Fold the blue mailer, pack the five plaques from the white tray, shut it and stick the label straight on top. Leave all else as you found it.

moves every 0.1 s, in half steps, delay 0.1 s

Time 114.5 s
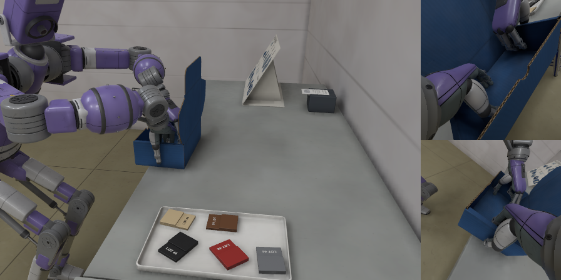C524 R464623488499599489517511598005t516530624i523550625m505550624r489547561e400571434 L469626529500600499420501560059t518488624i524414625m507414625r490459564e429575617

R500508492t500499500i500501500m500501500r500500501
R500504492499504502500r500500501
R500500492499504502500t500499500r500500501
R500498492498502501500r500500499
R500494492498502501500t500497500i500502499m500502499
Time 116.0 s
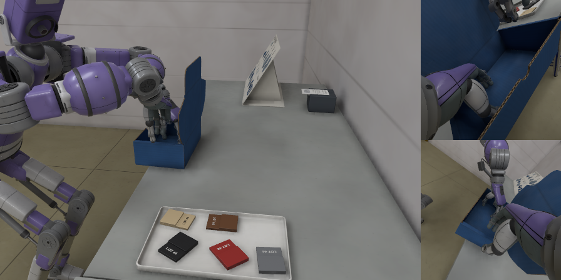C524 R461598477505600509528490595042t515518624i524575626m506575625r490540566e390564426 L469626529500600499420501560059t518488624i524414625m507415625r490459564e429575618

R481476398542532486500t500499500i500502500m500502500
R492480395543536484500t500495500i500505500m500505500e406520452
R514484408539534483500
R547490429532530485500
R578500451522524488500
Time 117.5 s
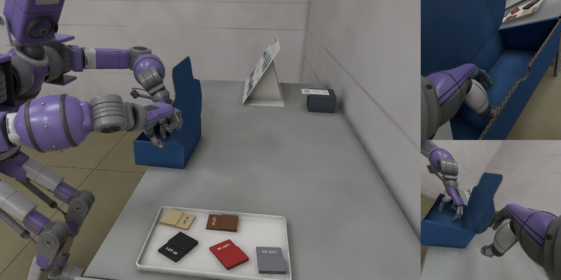C524 R471593465532586538555450567052t515513624i523580626m506580625r490540566e373572416 L469626529500600499420501560059t517488624i524415625m507415625r490459564e429575618

R461504551499516502500
R474500559500516500500
R491498558500514500500e496478499
R506494554500512500500i502503500
R514494548500510500500
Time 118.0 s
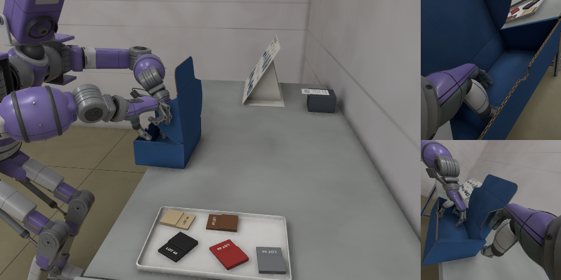C524 R465593478537587533565450558051t515513624i523578625m506580625r490540566e367567414 L469626529500600499420501560059t517489623i524415625m507415625r490459564e429575618

R516496545500510500500
R512498529i502504500
R503500511
R474504504i500501500m501502500
R443506510496500505500m501503500 L500532508m499500501
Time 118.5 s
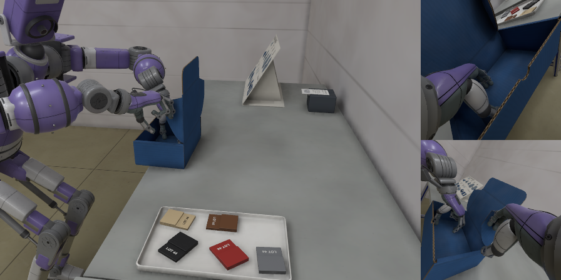C524 R463592484539586532567450554053t515513624i525581625m506580625r490540566e368566414 L469626529500600499420501560059t518489624i524415625m507415625r490459564e429575618

R433508519489510515500i499500500m500501500 L499516502t498504501i500499500m499499501r500501501
R439510529484522524500 L504496495t498505501i500498500m499497501
R469514541482530532500t500495500i499504500m500506500 L502468492502502501500t498507500i500496500m500496500
R521520553480536538500m500505500e614460544 L498432493m500496500r500500501
R558530562481538542500e647452572 L492412498498502499500i500498500e502474499
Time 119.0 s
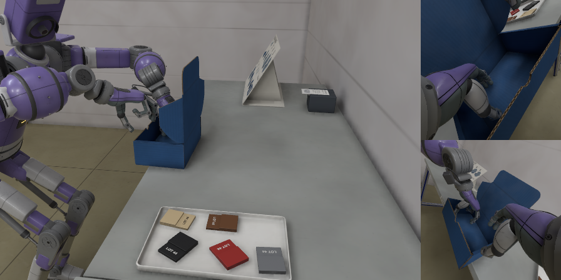C524 R455597495518598510589480541061t515509625i524585625m506585625r490540566e375560418 L469616528500600500420500560069t515495624i523411625m506411625r490460566e430571616

R565544560482534538500e637464584 L490406505496504499500e495452511
R551560545487526529500e602490575 L492410520492510493500
R535578523493514517500e559516545 L496418541480520483500
R521592506 L501436559469532478500
R515592500500502500500 L505442571463540472500
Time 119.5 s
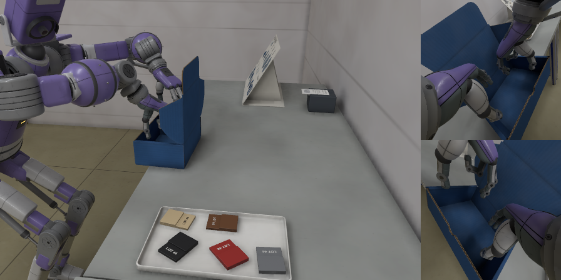C524 R465616502500600500596500526062t515508624i523585625m506585625r490540566e398560433 L468594537512597481435522572070t515495624i523411625m506411625r490460566e423565630

R509580499 L509450574459540471500
R504556499500500500500 L514452571458538473500
R502534501 L525454562458534481500e452540540
R500528500 L547456544454526499500e494552500
R499534498 L568460523451522516500e531554466
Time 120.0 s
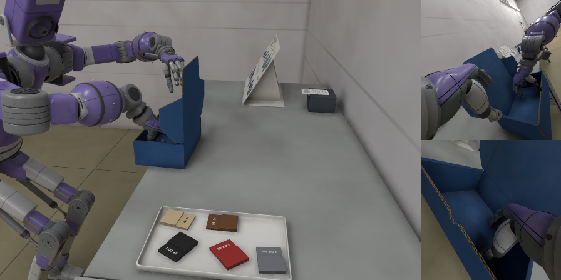C524 R466626502501600500597499526063t514507624i523585625m506585625r490540566e400566434 L474581551517582445462557573070t515495624i523411625m506411625r490460566e408575645

R499536498 L584462505449520530500e560550435
Rm500502501 L592464493449518537500
L591468488453516538500e575536393
Rt502503500i501502500m500503501 L578474491458514535500e565528392
Rt502503501m501504501 L549488492474508523500e539516426
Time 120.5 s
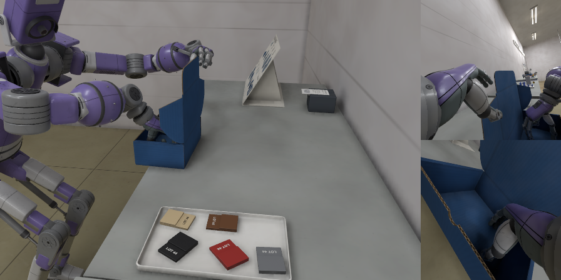C524 R466626502501600501597499526063t514506624i523584625m506583625r490540566e400566434 L495568549483546413451573548070t515495624i523411625m506411625r490460566e425586622

Rt502504501i501503500 L523498494488504511500e515508465
Rt502505501m501505501
Rm500505502 L505502497
hold
Rt502505501i501503501m500505502
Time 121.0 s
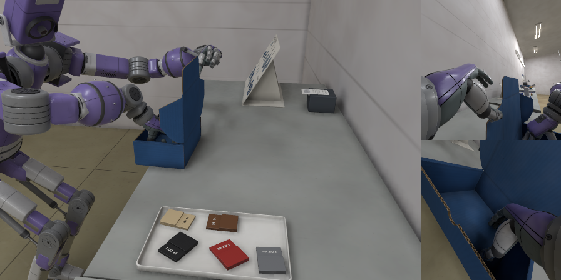C524 R466626502500600500597499526063t514507624i524586626m506584625r490540566e400566434 L496568549481544412450573547070t515495624i523411625m506411625r490460566e428586617

Rm501506502 L504504499
Rt503506501
R497536497i500502500 L506506500
Rm501507502 L509506499
L509506499
hold
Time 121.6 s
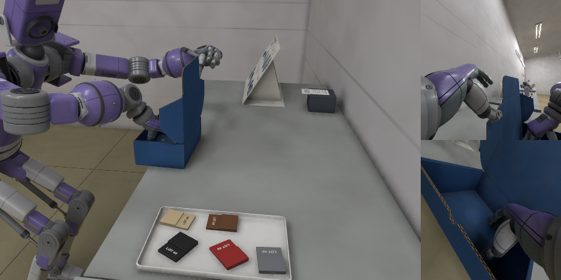C524 R466626502501600500597499526063t514507625i524586626m506584625r490540566e400566434 L497568549481544412450573547070t515495624i523411625m506411625r490460566e428586616

Rt503506500
Rt501505500i499500500m500501501r500500499
Rt501508500i499497500m500498500r500500497 L504502495
Rt501511500i499495500m500496500 L496502474
Rt501510500i500496500m500497500r500500497 L486502450501498498500
Rt501509500i500497500m500498500r500500497 L483500438499498496500
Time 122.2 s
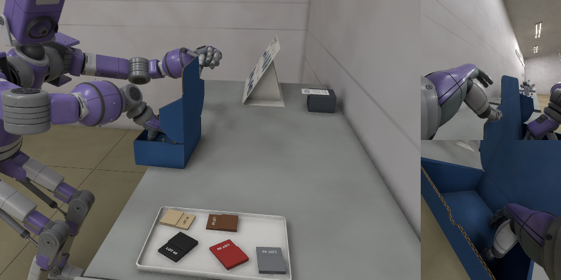C524 R466626503501600500597499526064t514506624i523586626m506583625r490541563e400566434 L495568543482544412450573547070t515495624i523411625m506411625r490460566e428588616

Rt501508500i500498500m500499500 L484502445498500493500
Rt501507500r500500497 L486504462494500477500
Rt501506500i500499500m500500501r500501498 L490506478491500455500
Rt501505500m500501500r500501499 L494508492489500440500e495530482
Rr500500501 L494510498486500431500e496532478
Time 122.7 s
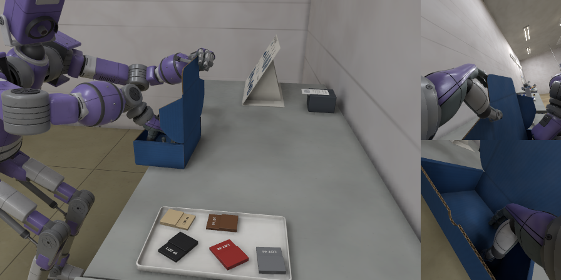C524 R466626503501600501597499526064t514506624i523586625m506583625r490541560e400567434 L491569534496542409476587542070t515495624i523411625m506411625r490460566e427595612

Rt501504501r500500502 L489512501485500433500e494534477
Rr500499503 L483520501486500431500e492536479
L480530502488500431500t494500500
Rr500500502 L480542502488502431500t491501500i502503500
Rm501501501 L485558502489502440500t490503500
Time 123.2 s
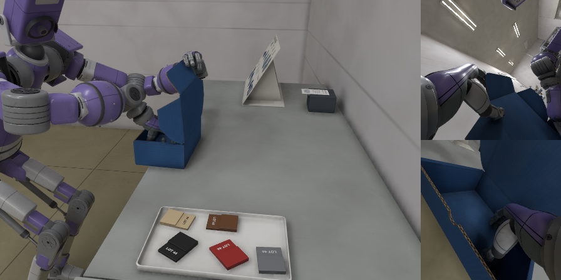C524 R466626503500600501597500526064t514507624i523587625m506584624r490540563e400566434 L486572535518525405534589530068t520492624i523408625m506411625r490460566e424605607

Rr500500501 L489570501490500451500t490504500i502505501
Rt501503500i500499500 L498566499t490507500i502506501
Rr500500501 L505558497501502498500t490509500i502507501
Rr500500501 L507538496503502505500t492511499i502508501
Rt501503501 L507514498t495512499i502505501m500498500
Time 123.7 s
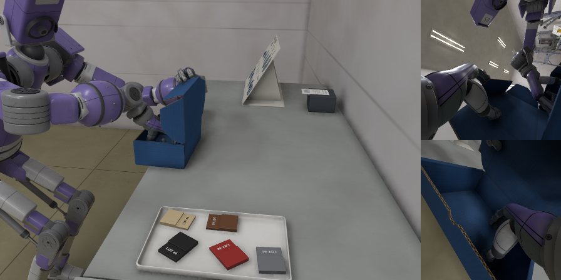C524 R466626503501600500597499526064t514506624i523587625m506584624r490541564e400567434 L485585535522517404551582526068t511493625i524409625m506411625r490460566e421611604

L505474506505500506500t497512498m500497500e505484516
L507442519505500510500t499511498i501502500e510470528
L518442551506500527500i500501500e509462540
L528462580510500543500t504495501i498502500m500504500e502464547
L525490587521492546500t505477502i498508500m500511499r500500497e493470558
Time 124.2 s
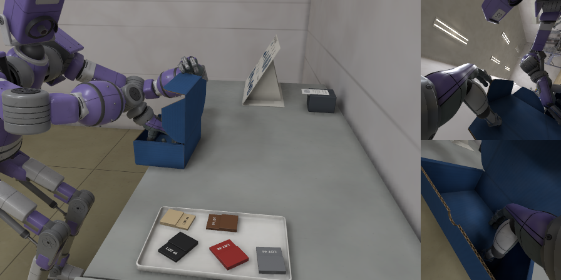C524 R466626503500600500597500526064t514506624i524586625m506583624r490541565e400566434 L487574546518526405535589531080t511504623i525411626m506408625r490460566e423604612

Rm500502501 L520512579533486544500t505461499i498516499m500518497e482470572
L512534569545480537500t504456493i498520498m500521496r500500497
L507548559551476532500t501508499i500499500m500499501r500500502
L505534537533484521500t500518501i501494500m500494502
Lt499517503i501496501m500496503
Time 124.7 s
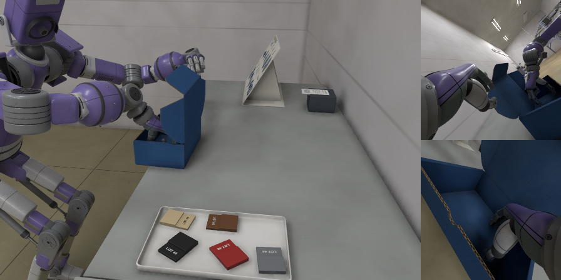C524 R466626503500600500597500526064t514506624i523586625m506584625r490541565e400567434 L489583564519562424499578563045t516481624i523421625m506422624r490460565e417596629

L504504499502500501500t499506500i501498500m500498501
Li500499500
R502502499500500500500
Lt500501500
hold
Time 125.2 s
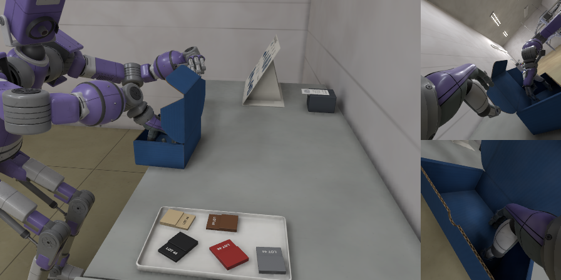C524 R467625503500600500597500526062t515509625i523586625m506584625r490541565e400567434 L490583564519563424499577564052t515487624i524420625m506420625r490460566e417596629

hold
hold
R494520498 L521536527537486522500
R489536496499500502500 L544566549568474538500
R489538496 L559548525551482526500
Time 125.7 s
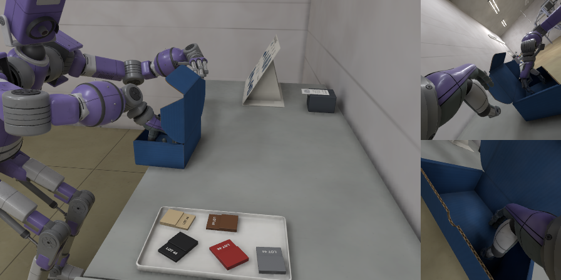C524 R466626503501600501597499526061t514510624i523586625m506586625r490541565e400567434 L494590570515581444483558580052t515487624i524420625m506420625r490460566e419588631

L563520480520498510500
L537506453
L507502450
L481502465
R493538496 L464502481500496500500
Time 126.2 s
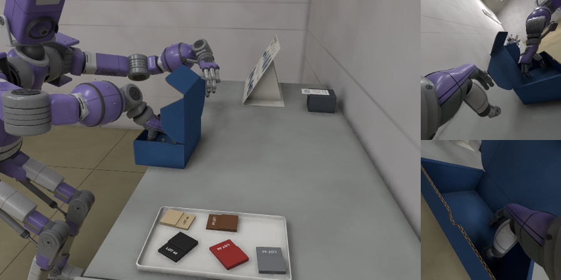C524 R466626503500600500597500526061t514511624i523586625m506587625r490541565e400567434 L498593561511587451480550584052t515487624i524420625m506420625r490460566e425586622

L451502495500492500500e459514559
L441506501500490500500
L439508494500488500500
L443506482500486500500
L449502468498484501500
